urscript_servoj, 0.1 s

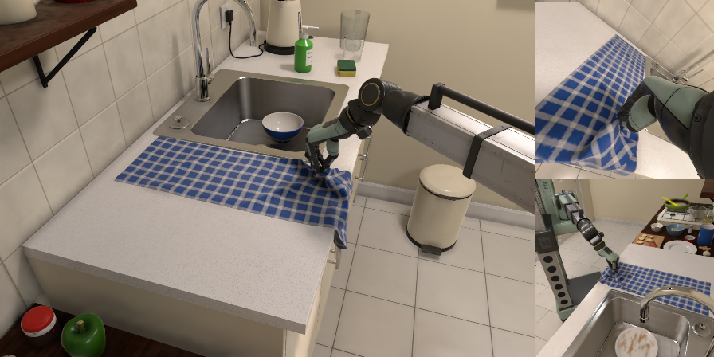R joints 85 89 121 122 24 -59 -41, 188 -719 968, 1 -1 -100, 64 -77 2, 0, tips 15 39 123, 21 49 125, 8 50 125, -13 47 122. Torso joints 669. Camera 680 -18 1564, -36 -72 -60, -89 45 0
servoj([1.4832, 1.5564, 0.121, 0.122, 0.4154, -1.0244, -0.7227])
rq_move(255)
set_thumb([0.015, 0.039, 0.123])
set_index([0.021, 0.049, 0.125])
set_middle([0.008, 0.050, 0.125])
set_ring([-0.013, 0.047, 0.122])
set_torso([0.669])

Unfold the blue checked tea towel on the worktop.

servoj([1.4812, 1.5566, 0.121, 0.122, 0.4152, -1.0237, -0.7199])
set_thumb([0.019, 0.070, 0.107])
set_index([0.019, 0.029, 0.116])
set_middle([0.005, 0.040, 0.119])
